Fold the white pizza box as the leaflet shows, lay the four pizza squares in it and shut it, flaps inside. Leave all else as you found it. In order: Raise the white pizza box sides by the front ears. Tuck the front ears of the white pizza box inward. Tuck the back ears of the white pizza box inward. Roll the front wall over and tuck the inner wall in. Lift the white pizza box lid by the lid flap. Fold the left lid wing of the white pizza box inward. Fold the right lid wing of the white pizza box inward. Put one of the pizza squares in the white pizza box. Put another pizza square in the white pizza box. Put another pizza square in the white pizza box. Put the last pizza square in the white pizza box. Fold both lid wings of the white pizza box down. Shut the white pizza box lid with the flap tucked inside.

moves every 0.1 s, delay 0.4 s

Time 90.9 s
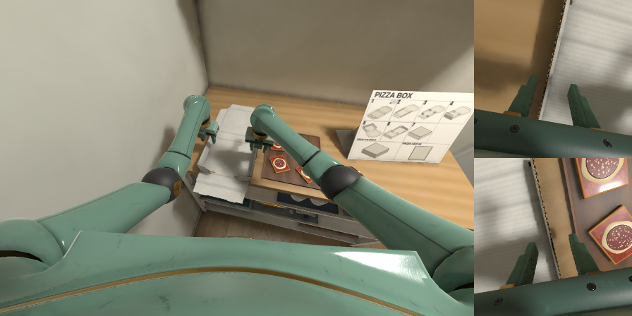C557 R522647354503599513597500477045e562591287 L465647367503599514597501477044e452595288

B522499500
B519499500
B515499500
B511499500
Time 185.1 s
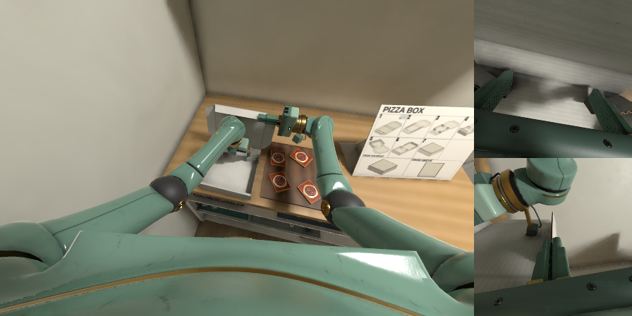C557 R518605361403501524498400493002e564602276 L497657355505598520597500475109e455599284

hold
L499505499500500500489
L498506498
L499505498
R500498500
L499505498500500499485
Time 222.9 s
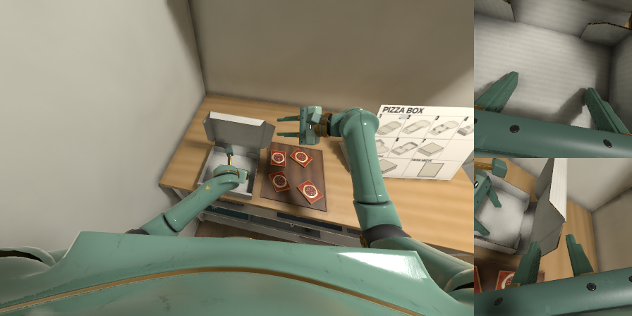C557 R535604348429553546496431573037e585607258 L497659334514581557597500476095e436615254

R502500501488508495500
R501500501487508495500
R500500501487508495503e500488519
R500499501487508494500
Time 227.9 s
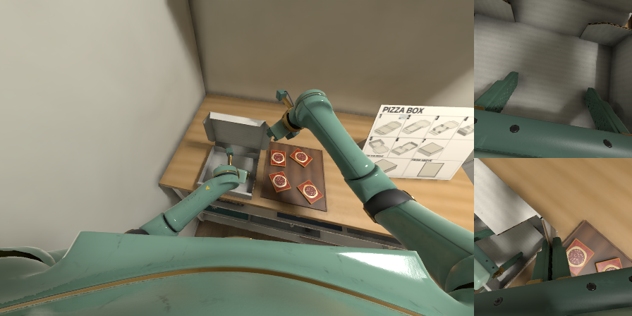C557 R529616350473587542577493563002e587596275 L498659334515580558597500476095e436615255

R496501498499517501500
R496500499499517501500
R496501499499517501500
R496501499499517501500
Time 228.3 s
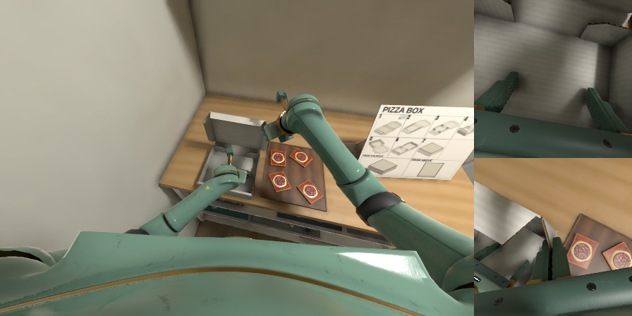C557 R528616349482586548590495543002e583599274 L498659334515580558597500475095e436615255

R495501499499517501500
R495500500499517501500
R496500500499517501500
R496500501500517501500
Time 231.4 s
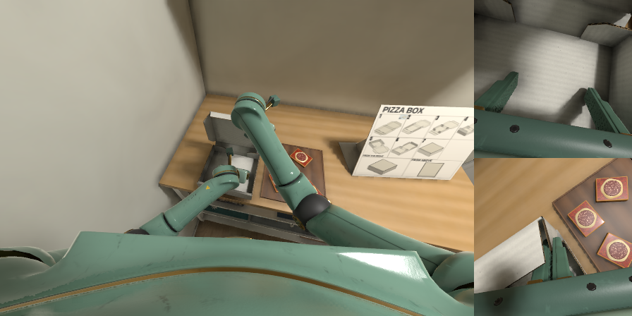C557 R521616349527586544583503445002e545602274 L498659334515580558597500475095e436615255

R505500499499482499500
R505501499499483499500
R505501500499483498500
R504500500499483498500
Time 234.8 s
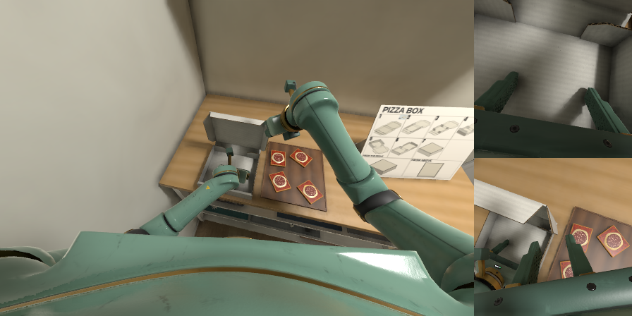C557 R529603341487586549594495534036e582597277 L498659335514580558597500476095e436615255

Re522465512
Re514475508
hold
hold
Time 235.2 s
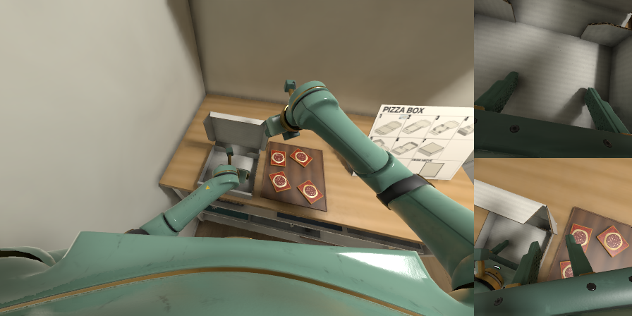C557 R529603341487586549594495533036e593586282 L498659334514580558597500476095e436615255

hold
R514501495499498500500 L497493498499500500495
R529503491499496500500 L495482496499500500482
R535504489499495500500 L495472496e496500498
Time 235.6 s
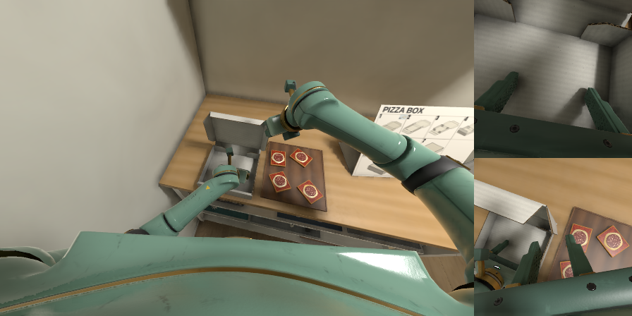C557 R529603341487586549594495534036e599576285 L498659335514580558597500476095e436615255

R532507490499495500506 L493471496500500500487
R529510495498496500500 L488471499499499500500
R527514500498496500513 L484473501497498499487
R526517503499495500500 L481477503496497499500
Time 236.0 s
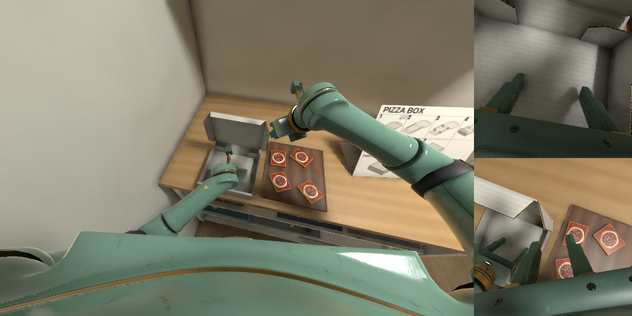C557 R535603339486587548593496536036e605576281 L497656334515581557597500476077e435615253

R526519504499495499506 L479481505496497499487
R525520504499496499500 L477484508496497498500
R524520504499496500506 L475486511497497498487
R524520504499495500500 L474488512497497499500
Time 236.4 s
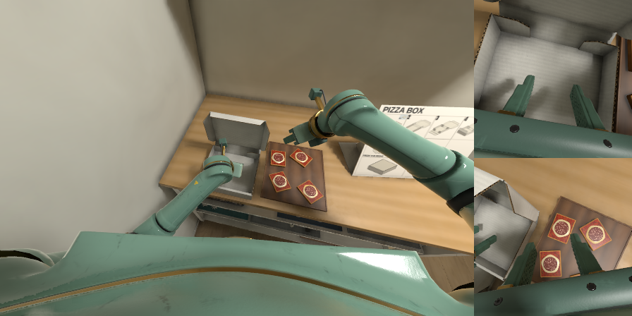C557 R547608337483588545591497542049e615575271 L492644333515582556597499477051e434615253

R525521504499495500506 L474488511497497499488e492497510
R526521504499496500500 L474488512496497499500
R525519504499496500507 L474488515496497498487
R523519505499495500500 L474489518496497498500
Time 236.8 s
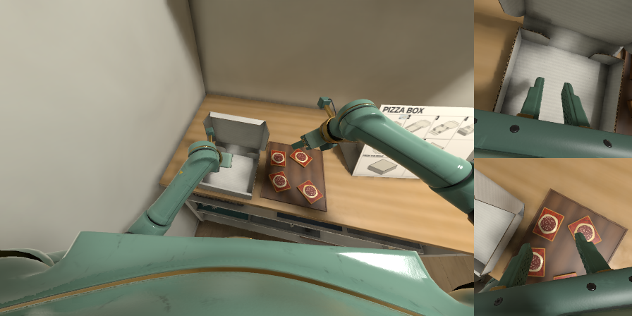C557 R558616339480589542587497548061e619575264 L483637336515584552598495481025e432615254

R520521505499495500506 L474489521497497499500
R515522505499496499500 L473489524497498499500
R510521505499496499500 L472488526497498499500
R505520504499495500500 L474488528496497498500
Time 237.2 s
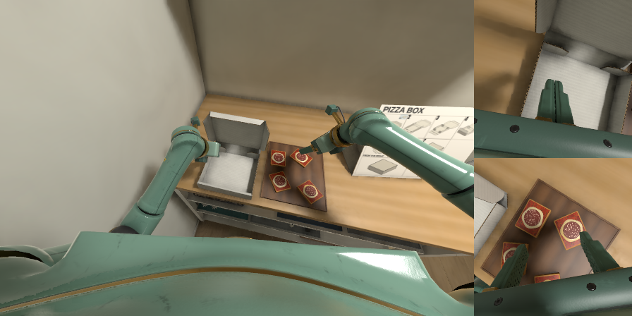C557 R568624340477589539584498554074e622574260 L472632341514586548599492485000e430614258

R502521504499495500500 L479488528496497498500
R502521504499496500500 L487489526497497498500
R502520505499496499500 L493490524497497499500
R502519505499496500500 L498491523497497499500
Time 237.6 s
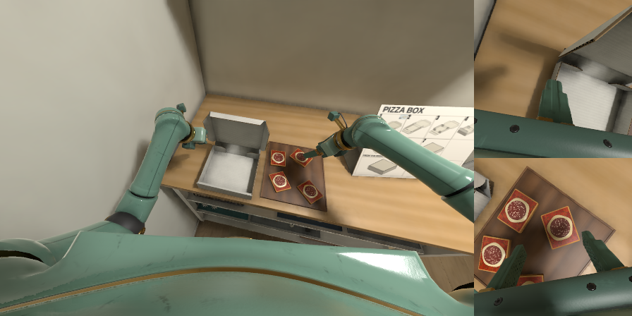C557 R575633343475590536580498560080e621576259 L461628351515588545599489489000e427610266

R501518505499496500500 L502491521497498499500
R500512502499497500500 L502494513
R500504500
hold
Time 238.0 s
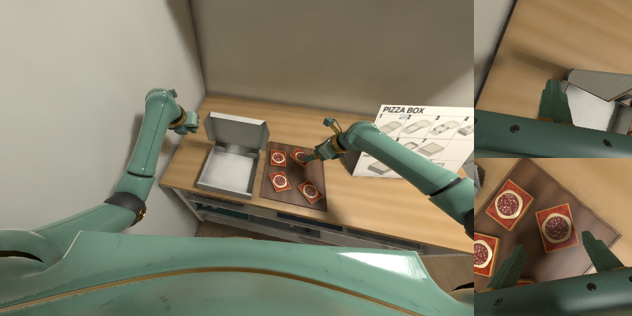C557 R576642345473591532576499565080e618579261 L454623362515590540599486494000e427604277

hold
hold
hold
R500501501
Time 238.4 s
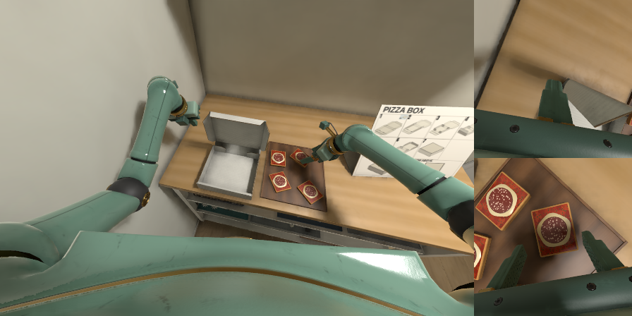C557 R576647346471591530573501569080e615582263 L455621368515591538599485496000e429600283

R499503501
R498504502
R498505502
R499505503
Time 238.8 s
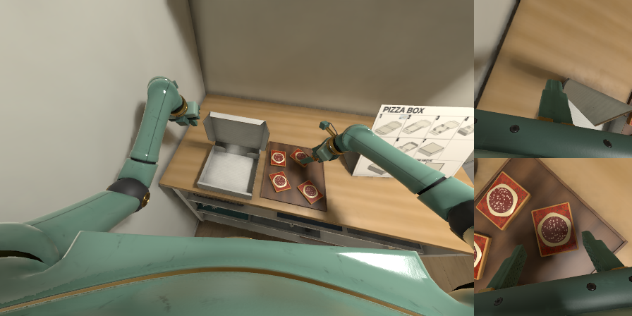C557 R576647346471591530573500569080e616582263 L455621368515591538599485496000e429600283

R499505502
R498505502
R498505501
R498505501
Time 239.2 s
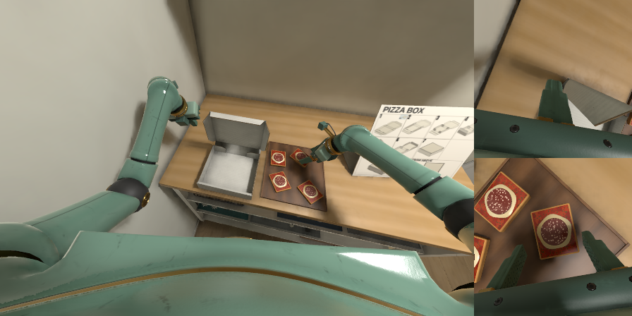C557 R576649347471591530573500569080e614583264 L455621368515591538599485496000e429600283

R498505501
R498506502
R498505502
R498505501
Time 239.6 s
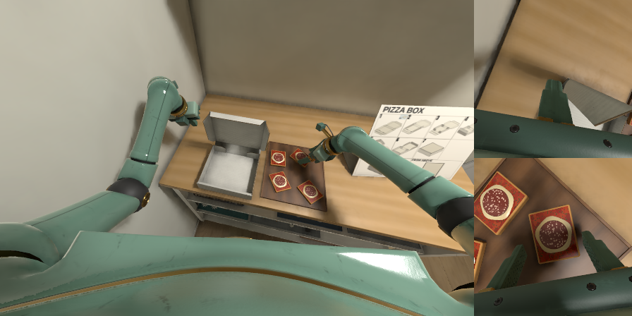C557 R575651348471591530573500569080e613584265 L455621368515591538599485496000e429600283

R499505501
R499506501
R498505502
R498505502
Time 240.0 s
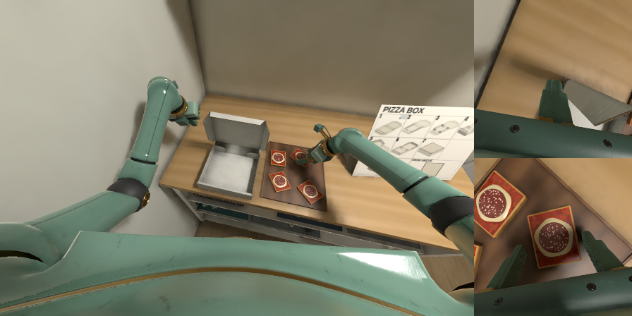C557 R574654349471591530573501569080e611585265 L455621368515591538599485496000e429600283

R498504502
R498504502
R498503502
hold
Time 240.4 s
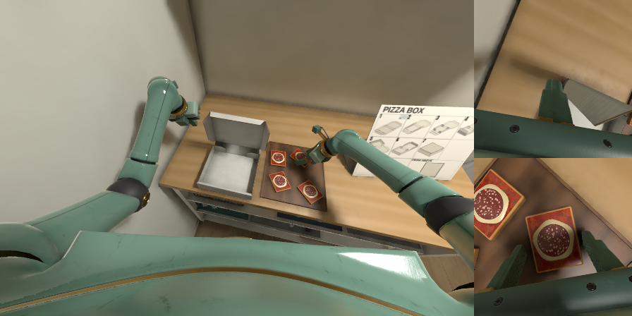C557 R574656349471591530573500569080e610586266 L455621368515591538599485496000e429600283

hold
hold
R500499499500500500497
hold
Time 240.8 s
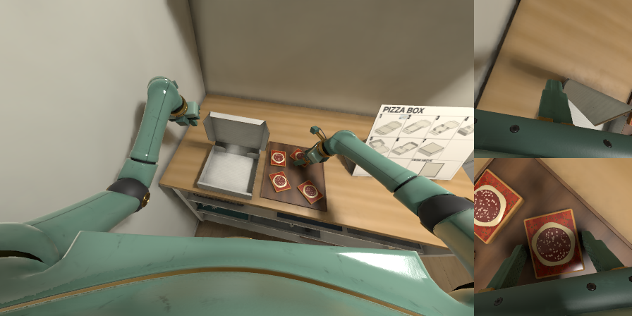C557 R573658350471591530573500569080e608587267 L455621368515591538599485496000e429600283

hold
R500500500500500500497
hold
R500500500500500500497
hold
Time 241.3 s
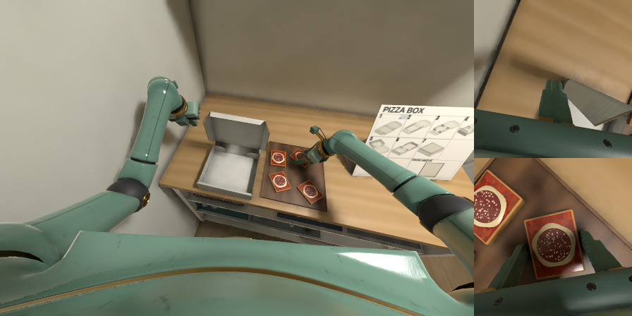C557 R573658350471591530573500569077e608587267 L455621368515591538599485496000e429600283

R500499499500500500497
hold
R500500499500500500497
R500500500
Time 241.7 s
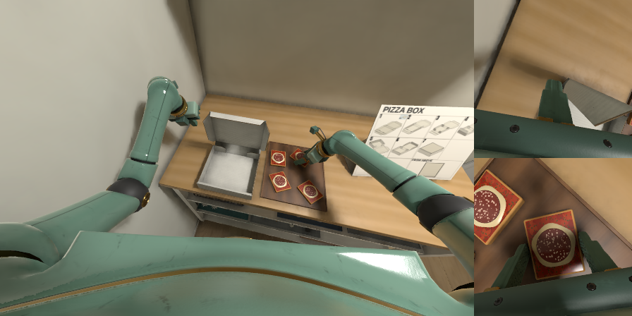C557 R573658350471591530573500569071e608587267 L455621368515591538599485496000e429600283

hold
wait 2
R500494500
R499487499
R499481499
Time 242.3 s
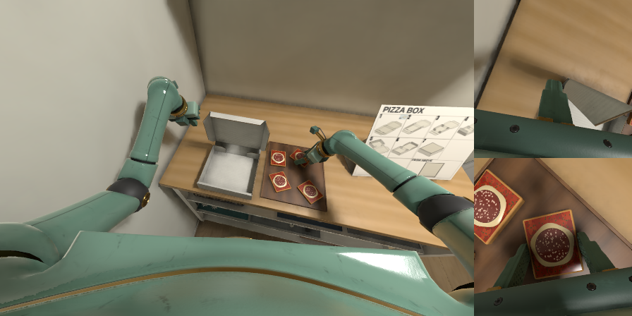C557 R573658350471591530573500569068e608587267 L455621368515591538599485496000e429600283

R499479497501501500500
R494478493501504500500
R486479488500508500500
R476482485499512500500
R470485483500515500500
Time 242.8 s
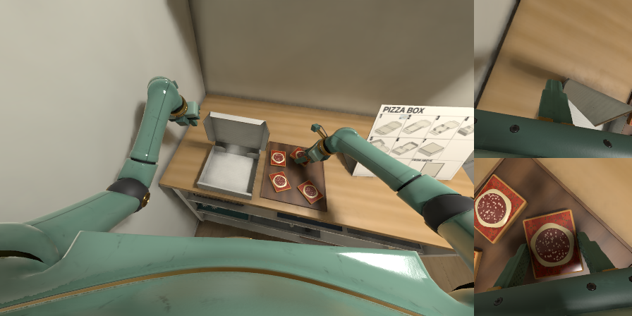C557 R573654350471591530573500569068e610585267 L455621368515591538599485496000e429600283

R466488482500516500500
R465491483500516500500
R465494484500516501500
R466496485500515501500
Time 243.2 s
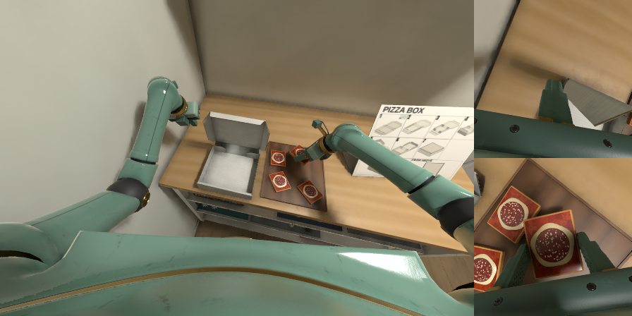C557 R567645346475591533580500560068e613583264 L455621368515591538599485496000e429600283

R466496485499514500500
R465495485500513500500
R464495486500513500500
R464496487500513500500
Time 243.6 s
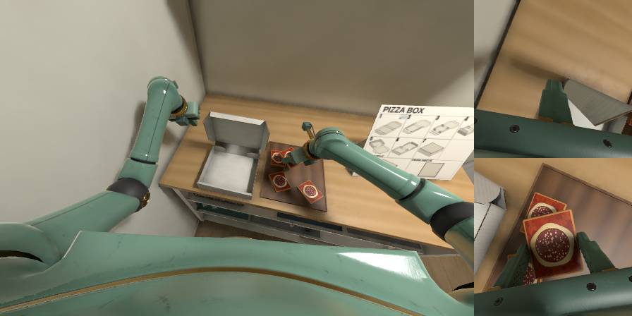C557 R553641339483591538591500540068e610587264 L455621368515591538599485496000e429600283

R464497490500512500500
R465498494500512500500
R465499498500512500500
R465500502500511500500
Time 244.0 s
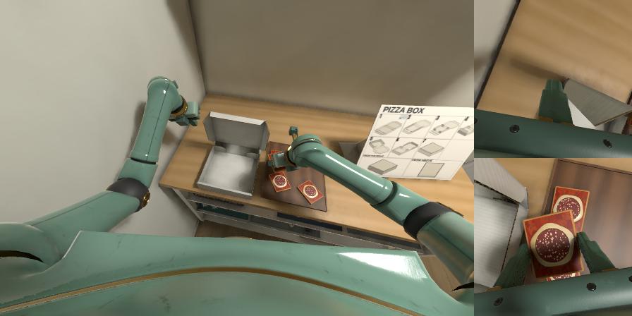C557 R539640333491591541598500522068e601594266 L455621368515591538599485496000e429600283

R464501504500511500500
R464501507500512500500
R464501508500512500500
R464501508500511500500
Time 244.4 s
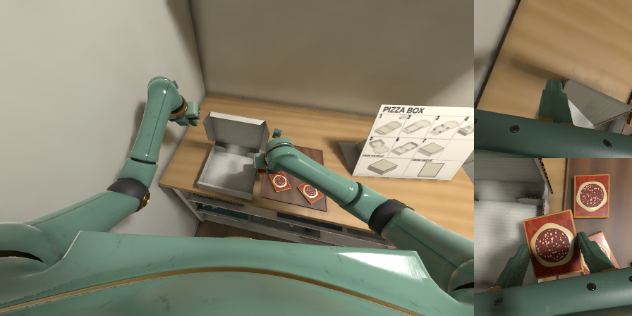C557 R524639330499591542600500504068e586600270 L455621368515591538599485496000e429600283

R464502507500508500500
R465502507501506501500e465491510
R466503509501504501500
R467506511 L500500500
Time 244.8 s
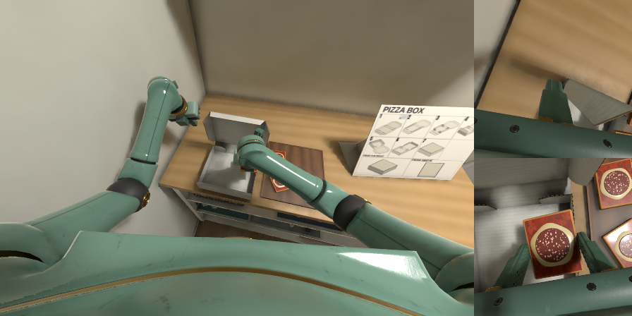C557 R509640333506591541599500487068e567603274 L455621368515591538599485496000e429600283

R470513515 L500500500
R475519516
R485522514
R495522510
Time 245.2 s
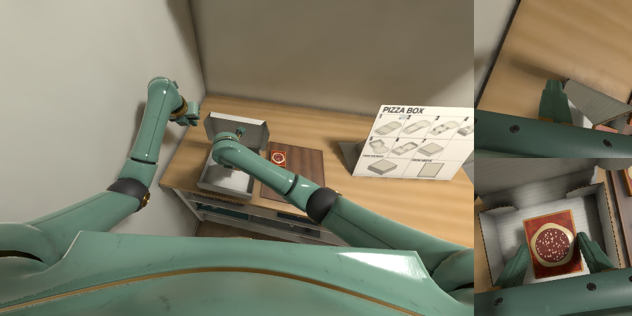C557 R495641336510591540597500477068e551600277 L455621368515591538599485496000e429600283

R501520507
R502516505
R501509503
hold
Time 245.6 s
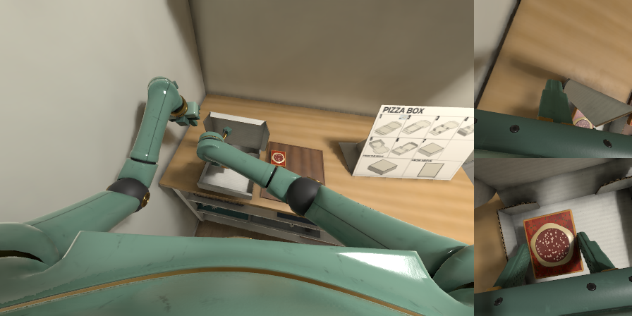C557 R484649342510591540597499476068e539594281 L455621368515591538599485496000e430600283

hold
hold
hold
hold
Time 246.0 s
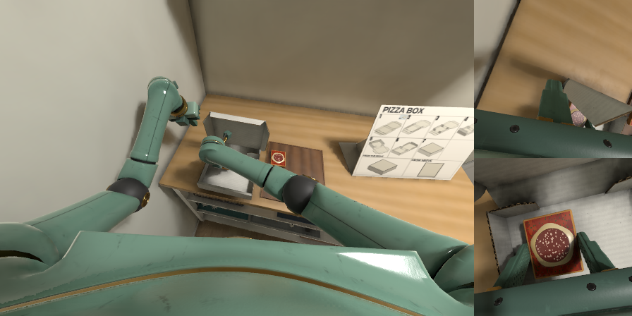C557 R484655345510591540597500477068e537593281 L455621368515591538599485496000e429600283

hold
R500501500
R500503501
R500505502
R501505503
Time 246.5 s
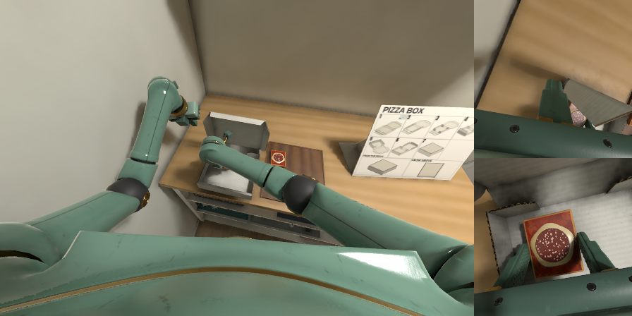C557 R484655345509591540597500477068e538593282 L455621368515591538599485496000e429600283

R501504503
R500503501
R500502500
R500502499
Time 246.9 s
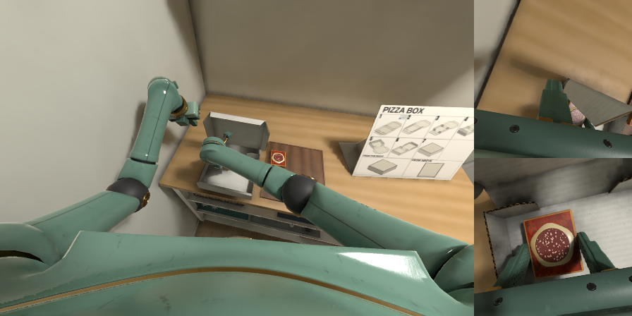C557 R484657345509591540597500477068e537593282 L455621368515591538599485496000e429600283

R500502500
R500502500
R501502500
hold
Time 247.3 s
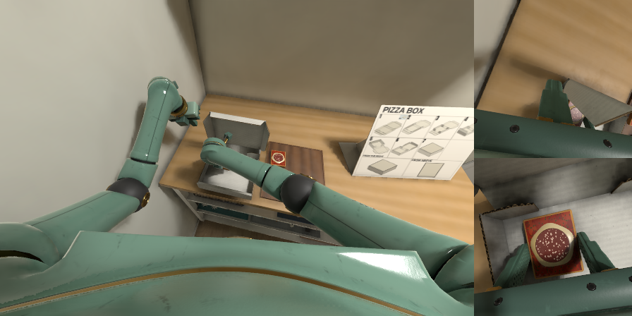C557 R485659346509591540597500477068e536592282 L455621368515591538599485496000e429600283

hold
R500499500
hold
hold
hold
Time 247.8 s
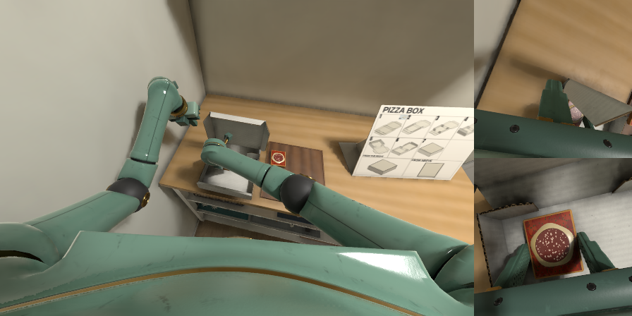C557 R485659346509591540597500477068e536592282 L455621368515591538599485496000e429600283

hold
hold
R500500499500500500509
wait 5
R500494499
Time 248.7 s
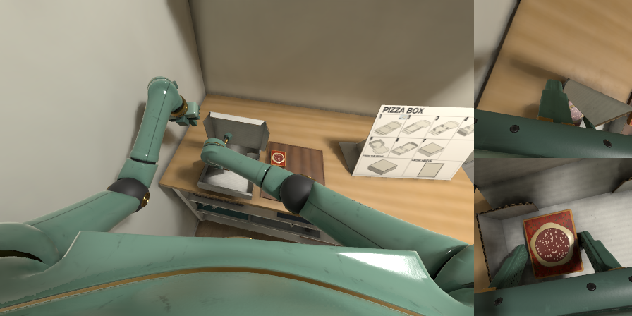C557 R485660346509591540597500477077e536592282 L455621368515591538599485496000e429600283

R500488498
R499481495
R501477492
R506474486
R514474481
R522480482
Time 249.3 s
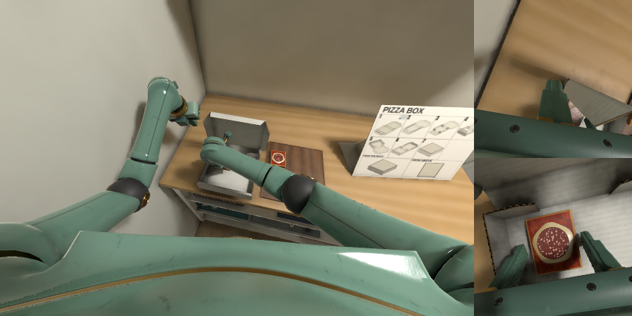C557 R484656345509591540597500477077e537593282 L455621368515591538599485496000e429600283

R528488486499500499500e527513491
R532493488498500499500
R536495488498499500500
R539496488497498500500
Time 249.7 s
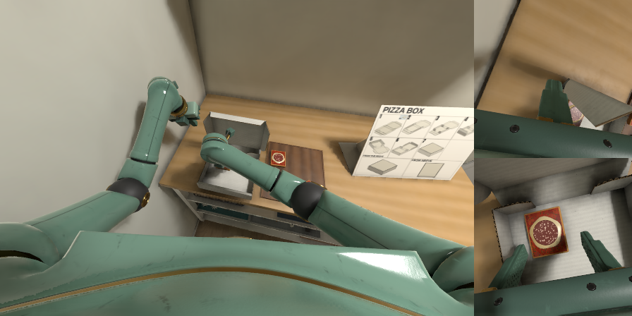C557 R488646339509591541597501477077e543597279 L455621368515591538599485496000e429600283

R540497488497498500500e535507489
R539498489497499500500
R539499490496499500500
R540500493496498500500
